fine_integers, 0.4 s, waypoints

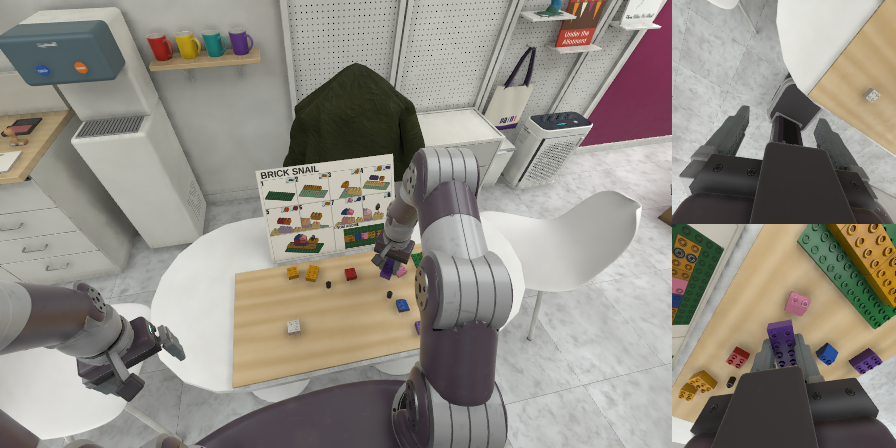R 456 -296 75, 1 0 -100, -67 -74 -1, 31. L 265 263 238, 0 0 -100, 34 -94 0, 94. Base. Camera 18 -19 817, 64 -17 -75, -25 -97 0
45631,-29609,7524,-29232,11320,-106,3058,26499,26348,23757,30937,5364,29,9400,0,0,0

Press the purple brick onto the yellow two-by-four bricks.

43802,-40236,8589,-30946,4086,-244,2156,26548,26262,23774,30956,5367,33,9400,13,12,0
